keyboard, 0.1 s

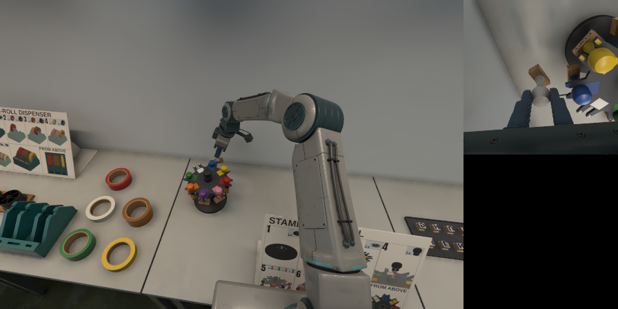R -55 657 660, -29 95 8, -25 0 -97, 26. Base. Camera 814, 0 71 70, 100 0 0

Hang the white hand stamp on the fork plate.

> a22 r3 s5 q6 x25
